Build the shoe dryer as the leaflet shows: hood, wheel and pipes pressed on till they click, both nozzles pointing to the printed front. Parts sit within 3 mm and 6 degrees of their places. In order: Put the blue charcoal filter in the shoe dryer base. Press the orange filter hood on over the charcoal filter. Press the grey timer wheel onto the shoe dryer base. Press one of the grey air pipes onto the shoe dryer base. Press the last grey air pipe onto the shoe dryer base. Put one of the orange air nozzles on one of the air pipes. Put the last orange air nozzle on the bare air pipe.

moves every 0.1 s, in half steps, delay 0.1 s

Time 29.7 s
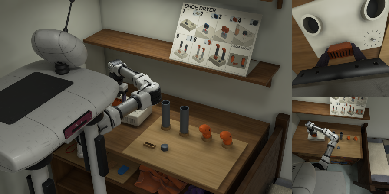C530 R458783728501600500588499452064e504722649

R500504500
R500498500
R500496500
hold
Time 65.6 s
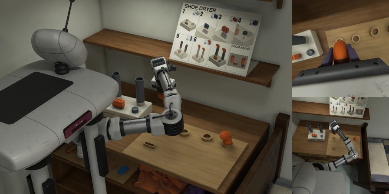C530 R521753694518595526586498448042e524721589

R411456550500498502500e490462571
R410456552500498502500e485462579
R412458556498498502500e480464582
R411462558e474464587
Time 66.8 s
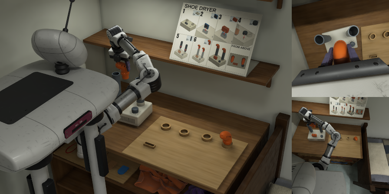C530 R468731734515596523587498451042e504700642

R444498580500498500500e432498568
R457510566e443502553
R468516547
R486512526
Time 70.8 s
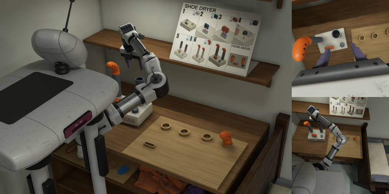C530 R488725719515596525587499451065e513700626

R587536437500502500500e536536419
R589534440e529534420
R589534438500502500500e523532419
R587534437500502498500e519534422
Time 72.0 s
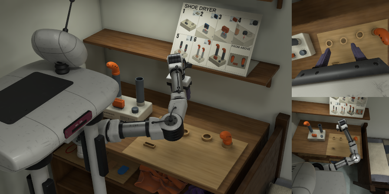C530 R544747680517595526586499449065e524722580

R587534437502502498500e491520454
R587534437e492522460
R587536439e495526471
R584534443502502500500e494518475
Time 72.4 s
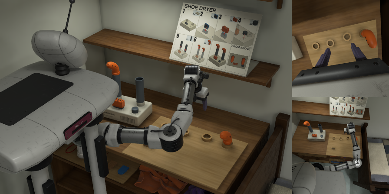C530 R563754666517595527585499448065e522727570

R580542446
R579538450500502498500
R575544453500502498500
R567548462
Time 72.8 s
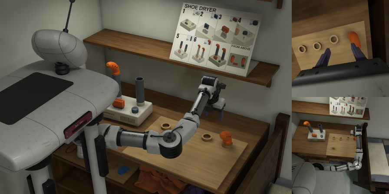C530 R580762655517595527585500447065e521732566

R553552476e501516506
R536548490500502498500
R519528497
hold
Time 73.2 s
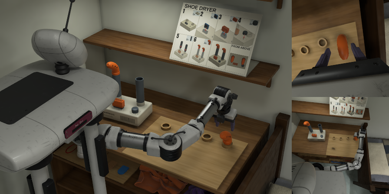C530 R592773649518595527584499446065e521736567

hold
R500500500
R502504500
R505520507
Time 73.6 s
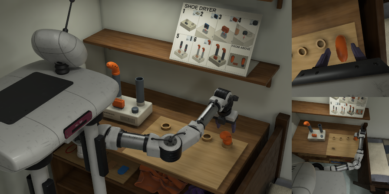C530 R593774649519594527584499446065e521737568

R508538511
R510554516502500498500
R509558518
R510552516
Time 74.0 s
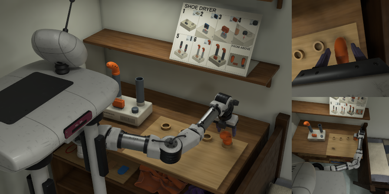C530 R594783652519594528584499446065e521741570

R508542511e500514512
R505524507e501504506
hold
hold
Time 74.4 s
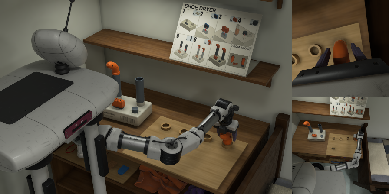C530 R596790654519594528584499446065e521744572

R500500500500500500460
R500500500500500500460
R500500500500500500460
R500500500500500500460
R500500500500500500460
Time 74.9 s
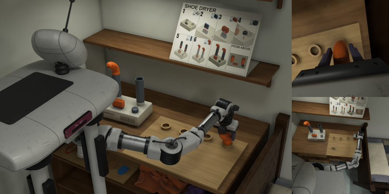C530 R596790654519594528584499446047e521744572

R500500500500500500490
R500496500500500500490
R498478498500500500490
R498458498
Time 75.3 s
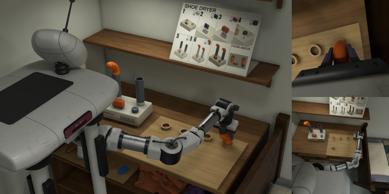C530 R596789654519594528584499446042e521744572

R497446495
R496448497
R498468498
hold
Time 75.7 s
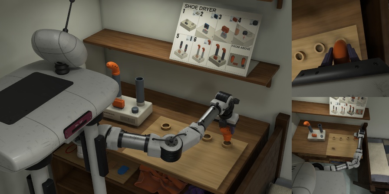C530 R595779653519594528584499446042e522740572

hold
hold
R479490515e500494498
R456478531e501488496
R437468548498498500500e502486502
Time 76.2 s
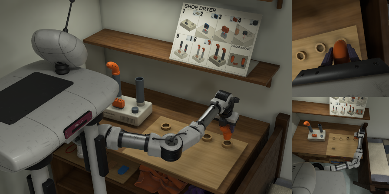C530 R594778654519594528584499446042e522739571

R426464555498498502500e504486511
R421460560498498502500e504480513
R421458560498498502500e505478519
R421460560e506480525
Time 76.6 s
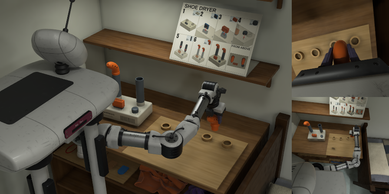C530 R579771665519594527585498447042e523736573

R421460562498498502500e507478534
R421460560e506476535
R419460560500496502500e506474537
R419460560500496502500
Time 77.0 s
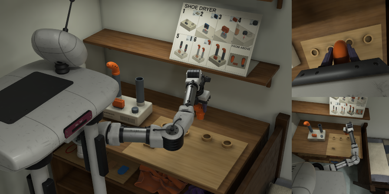C530 R562762678518595526585498448042e524731579

R421460560498498502500
R421462562498498502500e501466553
R421460562
R421460560498498502500
